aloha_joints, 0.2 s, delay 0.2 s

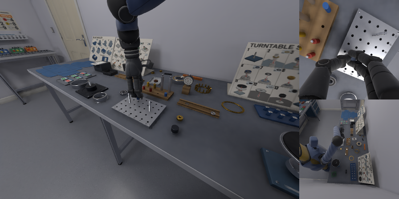R joints 148 13 -120 115 -58 47 23, 578 26 51, -3 -8 -100, -97 24 1, 0, tips 0 -5 174, 15 5 176, -15 4 175. Torso joints 280. Base. Head -3 34. Camera 142 -7 314, 83 -4 -56, -5 -100 0
[2.581, 0.223, -2.093, 2.011, -1.005, 0.818, 0.395, 0.00, 0.000, -0.005, 0.174, 0.015, 0.005, 0.176, -0.015, 0.004, 0.175, 0.280, 0.000, 0.000, 0.000, -0.053, 0.594]

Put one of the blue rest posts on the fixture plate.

[2.576, 0.223, -2.093, 2.014, -1.004, 0.812, 0.398, 0.00, 0.000, 0.005, 0.169, 0.015, -0.002, 0.172, -0.015, -0.003, 0.173, 0.280, 0.000, 0.000, 0.000, -0.053, 0.594]
